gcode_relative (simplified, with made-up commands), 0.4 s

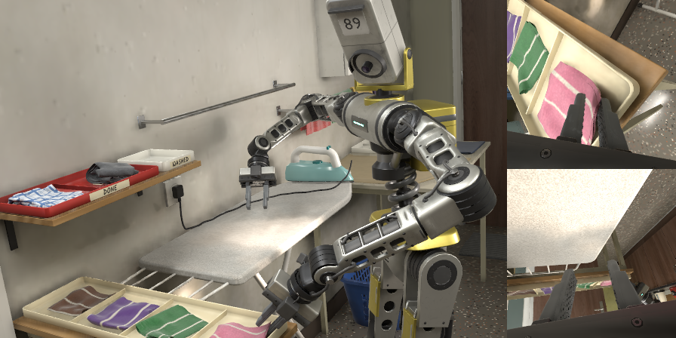R 369 -229 993, 24 67 -71, -94 33 0, 40. L 465 343 911, 54 -43 -72, -68 27 -68, 17. Base. Camera 629 1426 1513, -15 -96 -24, -98 18 -10

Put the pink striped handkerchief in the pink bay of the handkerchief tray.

T1 G91 G1 X0.0 Y0.0 Z0.0 A0.0 B0.0 C0.0 S40.5
T2 G91 G1 X3.9 Y-0.9 Z3.4 A0.0 B0.0 C0.0 S15.5
